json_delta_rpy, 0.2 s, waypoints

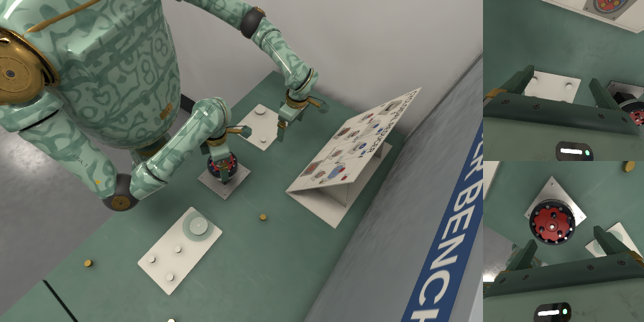R 341 -48 133, 0 0 -100, 69 -73 0, 110. L 494 187 111, 0 0 -100, -27 -96 0, 108. Base. Camera 582 -405 806, -22 49 -84, 91 41 -1

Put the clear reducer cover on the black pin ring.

{"right": {"position": {"x": 2.1, "y": -44.8, "z": -8.8}, "rotation": {"roll": -0.1, "pitch": 0.3, "yaw": 16.2}}, "left": {"position": {"x": -0.3, "y": -0.4, "z": 0.3}, "rotation": {"roll": 0.0, "pitch": 0.1, "yaw": 0.0}}}
